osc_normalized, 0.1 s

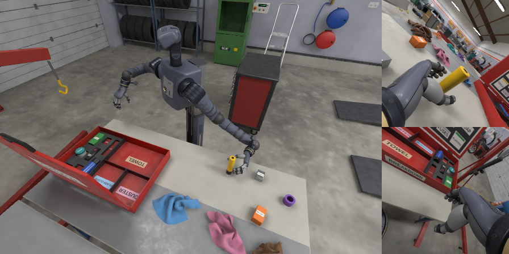R 365 -280 183, 0 0 -100, 92 39 0, 79, tips 15 -1 124, 21 94 126, 4 94 125, -13 95 122, -27 93 108. L 18 556 85, 91 -38 -16, -39 -92 0, 67, tips 15 -6 124, 21 -87 125, 4 -87 125, -13 -88 122, -28 -89 109. Base. Camera 607 938 982, -43 -60 -67, -82 58 1

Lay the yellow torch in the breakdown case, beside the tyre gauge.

[0.000, 0.000, 0.000, 0.000, 0.000, 0.000, -0.66, 0.000, 0.000, 0.000, 0.000, 0.000, 0.000, 0.000, 0.000, 0.000, 0.000, 0.000, 0.000, 0.000, 0.000, 0.000, 0.008, -0.003, -0.016, 0.000, 0.000, 0.000, -0.33, 0.000, -0.014, 0.001, 0.000, 0.000, 0.000, 0.000, 0.000, 0.000, 0.000, 0.000, 0.000, 0.000, 0.000, 0.000, 0.000, 0.000, 0.000]
